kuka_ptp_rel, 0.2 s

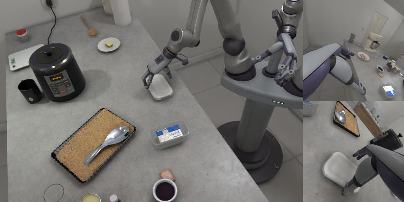R joints 18 0 136 -91 35 91, 387 -471 56, -10 -11 -99, 76 -65 -1, 106, tips 16 -12 136, 28 115 137, 5 115 138, -11 31 88. L joints -64 9 112 102 -70 -21, 375 -18 266, 68 -47 -57, -62 -78 -9, 106, tips 17 12 136, 28 -115 137, 5 -116 138, -18 -116 134. Camera 1157 -7 930, -55 -37 -75, -46 88 -10

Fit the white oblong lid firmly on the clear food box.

R: PTP_REL {A1 0.89, A2 0.52, A3 0.64, A4 -2.33, A5 -0.58, A6 2.06}
